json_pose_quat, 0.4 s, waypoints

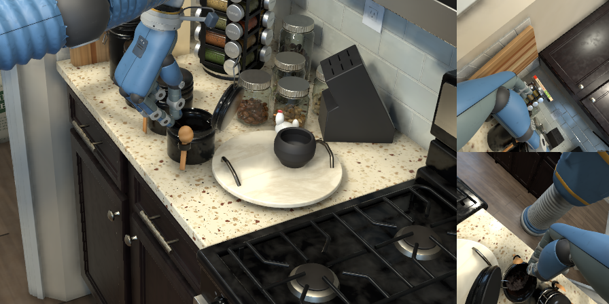R 770 16 1035, 45 11 -89, -89 -8 -46, 0, tips 27 63 198, 30 85 200, 11 72 101, -19 69 90. L 702 307 1175, 73 -68 -2, -68 -73 -9, 154, tips 26 17 196, 37 -167 199, 7 -168 200, -22 -169 194. Camera 128 -1282 1891, 44 71 -55, 87 -50 5
{"right": {"position": [0.770, 0.016, 1.035], "rotation": [0.196, -0.723, 0.649, -0.133], "gripper": 0.000, "thumb": [0.027, 0.063, 0.198], "index": [0.030, 0.085, 0.200], "middle": [0.011, 0.072, 0.101], "ring": [-0.019, 0.069, 0.090]}, "left": {"position": [0.702, 0.307, 1.175], "rotation": [0.226, 0.651, -0.289, 0.664], "gripper": 0.154, "thumb": [0.026, 0.017, 0.196], "index": [0.037, -0.167, 0.199], "middle": [0.007, -0.168, 0.200], "ring": [-0.022, -0.169, 0.194]}}

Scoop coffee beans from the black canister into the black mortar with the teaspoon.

{"right": {"position": [0.783, 0.014, 1.034], "rotation": [0.224, -0.719, 0.641, -0.148], "thumb": [0.031, 0.082, 0.191], "index": [0.033, 0.066, 0.193]}, "left": {"rotation": [0.226, 0.651, -0.289, 0.665]}}
